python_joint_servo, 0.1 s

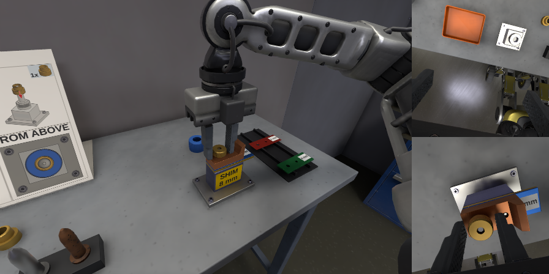R joints 116 54 -92 118 -67 100 -110, 352 -203 107, -1 0 -100, -7 -100 0, 36. L joints 5 143 18 79 143 -115 8, 299 373 348, 0 0 -100, 0 -100 0, 110. Torso joints 244. Base. Head -29 33. Camera 118 -43 317, 73 -41 -54, -49 -87 0
right.servo_j([2.024, 0.948, -1.602, 2.068, -1.169, 1.743, -1.920])
right.gripper.move(0.036)
left.servo_j([0.092, 2.492, 0.321, 1.372, 2.498, -2.013, 0.142])
left.gripper.move(0.110)
torso.move(0.244)
base.move(0.000, 0.000, 0.000)
head.move(-0.507, 0.574)

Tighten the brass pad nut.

right.servo_j([1.982, 0.953, -1.552, 2.068, -1.184, 1.762, -2.395])
head.move(-0.506, 0.574)
